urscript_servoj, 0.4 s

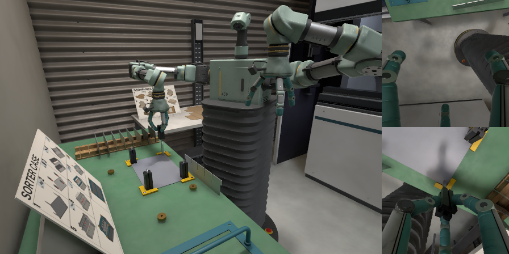R joints 100 55 -101 131 -120 102 -22, 374 -244 149, 0 -1 -100, -42 -91 1, 23, tips 0 -18 145, 18 10 145, -18 10 145. L joints 112 58 -80 123 -115 136 -70, 361 270 321, 0 0 -100, 0 -100 0, 142, tips 0 82 147, 71 -41 147, -71 -41 147. Torso joints 405. Base. Camera 1041 464 472, -75 -58 -32, -61 79 -3
servoj([1.7483, 0.9667, -1.7693, 2.2878, -2.0859, 1.7795, -0.3829]) # right
rq_move(213) # right
set_thumb([0.000, -0.018, 0.145]) # right
set_index([0.018, 0.010, 0.145]) # right
set_middle([-0.018, 0.010, 0.145]) # right
servoj([1.9500, 1.0046, -1.3939, 2.1470, -2.0010, 2.3666, -1.2270]) # left
rq_move(0) # left
set_thumb([0.000, 0.082, 0.147]) # left
set_index([0.071, -0.041, 0.147]) # left
set_middle([-0.071, -0.041, 0.147]) # left
set_torso([0.405])
set_base([0.000, 0.000, 0.0000])

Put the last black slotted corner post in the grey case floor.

servoj([1.7229, 0.9524, -1.7812, 2.2884, -2.1173, 1.7710, -0.3489]) # right
rq_move(240) # right
set_thumb([0.000, -0.013, 0.142]) # right
set_index([-0.002, 0.006, 0.136]) # right
set_middle([0.001, 0.005, 0.136]) # right
set_base([0.000, 0.000, -0.0002])
